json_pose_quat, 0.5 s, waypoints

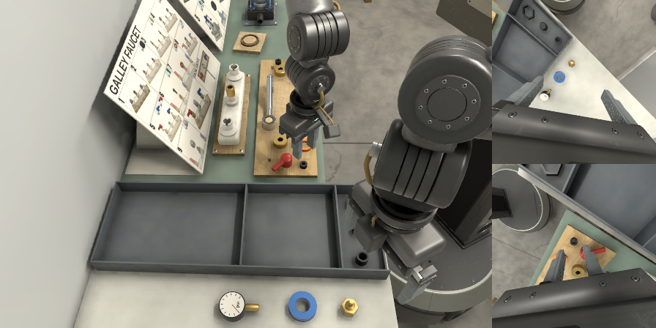R 517 -82 78, 0 0 -100, 97 26 -1, 34. L 603 250 239, 0 0 -100, 0 100 0, 110. Camera 838 406 761, -22 -58 -78, -90 42 -7
{"right": {"position": [0.517, -0.082, 0.078], "rotation": [0.001, -0.609, -0.793, 0.003], "gripper": 0.034}, "left": {"position": [0.603, 0.250, 0.239], "rotation": [0.000, 0.000, -1.000, 0.000], "gripper": 0.110}}

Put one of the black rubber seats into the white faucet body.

{"right": {"position": [0.516, -0.080, 0.029], "rotation": [-0.002, -0.643, -0.766, -0.001]}, "left": {"position": [0.602, 0.250, 0.239], "rotation": [0.000, 0.001, -1.000, 0.000]}}
